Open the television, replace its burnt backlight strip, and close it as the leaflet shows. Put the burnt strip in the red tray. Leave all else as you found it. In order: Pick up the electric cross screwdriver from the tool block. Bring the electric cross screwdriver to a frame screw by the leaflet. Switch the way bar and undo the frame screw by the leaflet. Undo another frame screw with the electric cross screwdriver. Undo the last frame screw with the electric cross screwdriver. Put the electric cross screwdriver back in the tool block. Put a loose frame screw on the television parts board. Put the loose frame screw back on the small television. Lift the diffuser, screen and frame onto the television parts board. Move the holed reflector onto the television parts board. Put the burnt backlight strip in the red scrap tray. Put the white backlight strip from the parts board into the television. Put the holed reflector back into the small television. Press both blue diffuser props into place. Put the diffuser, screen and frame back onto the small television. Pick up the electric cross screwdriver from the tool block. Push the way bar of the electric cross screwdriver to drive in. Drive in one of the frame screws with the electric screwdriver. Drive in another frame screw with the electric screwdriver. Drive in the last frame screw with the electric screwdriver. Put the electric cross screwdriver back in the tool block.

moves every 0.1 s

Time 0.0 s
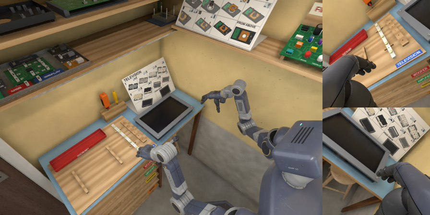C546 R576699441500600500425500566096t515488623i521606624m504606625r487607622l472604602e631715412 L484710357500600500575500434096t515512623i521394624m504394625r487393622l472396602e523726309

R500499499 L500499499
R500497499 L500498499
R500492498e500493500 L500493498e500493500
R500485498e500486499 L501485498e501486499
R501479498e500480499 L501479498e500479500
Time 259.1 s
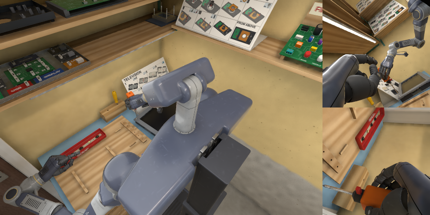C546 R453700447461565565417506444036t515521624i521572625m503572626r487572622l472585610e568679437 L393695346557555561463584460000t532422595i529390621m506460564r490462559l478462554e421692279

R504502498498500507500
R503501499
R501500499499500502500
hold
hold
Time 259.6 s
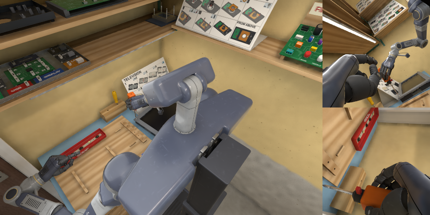C546 R454701447457564564417500444036t515521624i521572625m503572626r487572622l472585610e572682434 L393695346557555561463584460000t532422595i529390621m506460564r490462559l478462554e421692279

hold
hold
R502498500
R503498500
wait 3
R503500497
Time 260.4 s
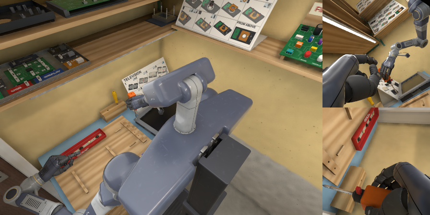C546 R454700447457564564417501444036t515521624i521572625m503572626r487572622l472585610e572682434 L393695346557555561463584460000t532422595i529390621m506460564r490462559l478462554e421692279

R505502495
R505502495
R504501496
R501502498
R498503501
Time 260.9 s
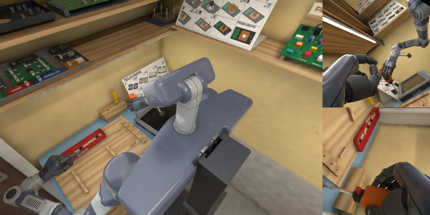C546 R455702445457564564417500444036t515521624i521572625m503572626r487572622l472585610e574683432 L393695346557555561463584460000t532422595i529390621m506460564r490462559l478462554e421692279

R497503502
R498502501t500537487
hold
R501499500
hold
hold
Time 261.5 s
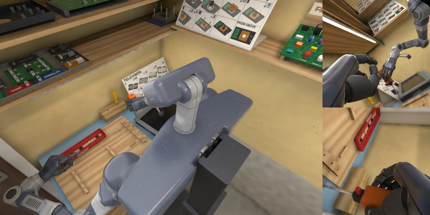C546 R454703446457564564417501444036t515521624i522571625m504572626r487572622l472585610e572684432 L393695346557555561463584460000t532422595i529390621m506460564r490462559l478462554e421692279

R501499499
R501503499
R501508499
R501509500
R502509501
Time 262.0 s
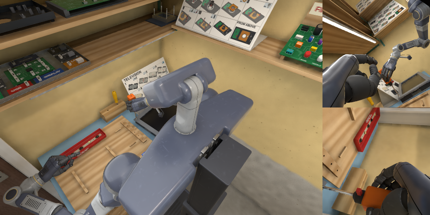C546 R454704446456563565417500444036t512520624i521571625m503572625r487573622l472585610e573685431 L393695345557554561463584460000t532422595i529390621m506460564r490462559l478462554e421692279

R502508502t505538486i499480494r501493498
hold
hold
hold
Rt507538486
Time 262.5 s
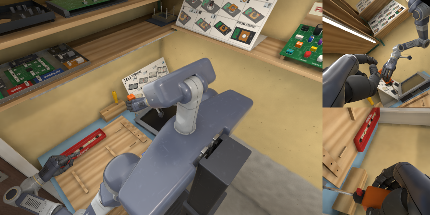C546 R454705446456563564417499444036t511521624i520571625m503572625r487573622l472585610e573685431 L393695345557554561463584460000t532422595i529390621m506460564r490462559l478462554e420692279

hold
R502507502500501498500
hold
hold
hold
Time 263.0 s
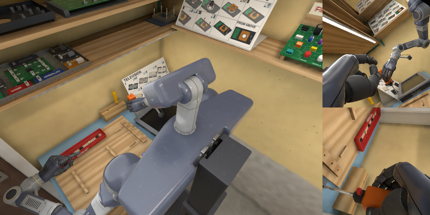C546 R454705446457562565417500444036t512521624i520571625m503572625r487573621l472585610e572685431 L393695345557554561463584460000t532422595i529390621m506460564r490462559l478462554e420692279

Rt507538486
hold
R502506501
hold
hold
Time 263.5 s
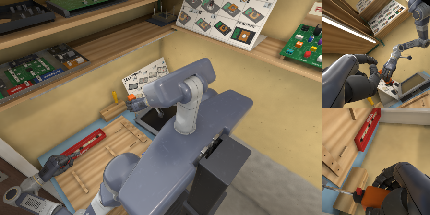C546 R454705446457563565417500444036t513521624i520571625m503572625r487573621l472585610e572685431 L393695345557554561463584460000t532422595i529390621m506460564r490462559l478462554e421692279

hold
Rt508538486r500494499
hold
R502506501
R502507501
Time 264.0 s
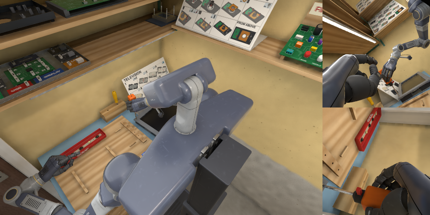C546 R454705446457562565417501445036t514520624i520571625m503572625r487572621l472585610e572685431 L393695345557555561463584460000t532422595i529390621m506460564r490462559l478462554e421692279

hold
hold
hold
R501506501
hold
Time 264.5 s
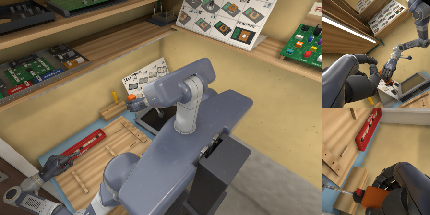C546 R454705446457562565417501444036t513519624i521569624m503571625r487572621l472585610e573685431 L393695346557555561463584460000t532422595i529390621m506460564r490462559l478462554e421692279

R502507500
Rt510541485i500482495m501490497
Ri500484496m501492498
R501507500
hold
Rt512542485
hold
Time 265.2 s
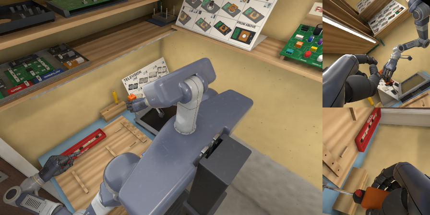C546 R454705446455562564418500443036t512518625i521568624m504570624r487572621l472585610e573684431 L393695345557555561463584460000t532422595i529390621m506460564r490462559l478462554e421692279

hold
R503500501499496498500t513542485m500492499
R504495502499491498500
R504493502499490499500t512542484
R503493501500491500500i498481494m500490497
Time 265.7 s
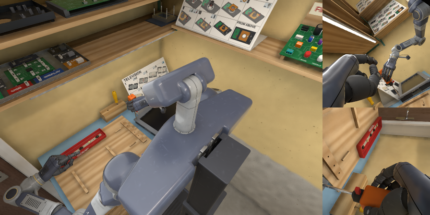C546 R455704447449564557427502432036t518520625i522571625m504572626r487572622l472585610e576674437 L392695346557555561463584460000t532422595i529390621m506460564r490462559l478462554e421692279

R503493500500492501500t507539485
R503493499500493501500
R502493500500494501500
R501493499499494502500t502538486i499478493r500494498e500494502
R502497500499494501500t497536487i500475493m501489497r500496499
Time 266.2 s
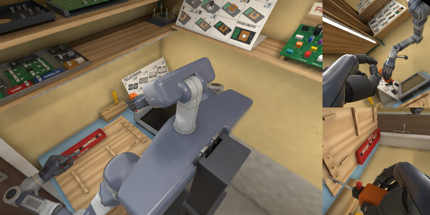C546 R455702447441564550436501423034t525523624i520573625m503571625r487568621l472585610e577667439 L393695345557555561463584460000t532422595i529390621m506460564r490462559l478462554e421692278

R502497501500495501500
R502497500500497500500t494535487i500475492
hold
Rt494536487m501490496
R501499499
